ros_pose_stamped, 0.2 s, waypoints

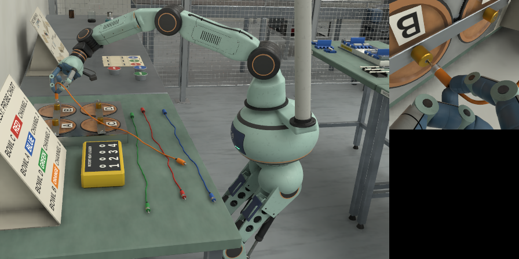R 715 -148 116, 51 62 -60, 37 47 80, 13, tips 0 28 101, 8 -1 142, -7 -1 142. Base. Camera 641 1574 689, -24 -89 -39, -97 24 5
pose: {position: {x: 0.7153, y: -0.1481, z: 0.1164}, orientation: {x: 0.298, y: 0.843, z: 0.421, w: 0.152}}
gripper: {position: 0.0126}
thumb: {thumb_x: 0.0000, thumb_y: 0.0280, thumb_z: 0.1013}
index: {index_x: 0.0077, index_y: -0.0007, index_z: 0.1417}
middle: {middle_x: -0.0070, middle_y: -0.0012, middle_z: 0.1417}
base: {forward: 0.0000, left: 0.0000, turn_left: 0.000}

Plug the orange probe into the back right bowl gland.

pose: {position: {x: 0.7177, y: -0.1467, z: 0.1144}, orientation: {x: 0.294, y: 0.843, z: 0.420, w: 0.161}}
gripper: {position: 0.0166}
thumb: {thumb_x: 0.0000, thumb_y: 0.0279, thumb_z: 0.1014}
index: {index_x: -0.0093, index_y: -0.0031, index_z: 0.1315}
middle: {middle_x: 0.0102, middle_y: -0.0035, middle_z: 0.1314}
base: {forward: 0.0002, left: -0.0003, turn_left: 0.000}
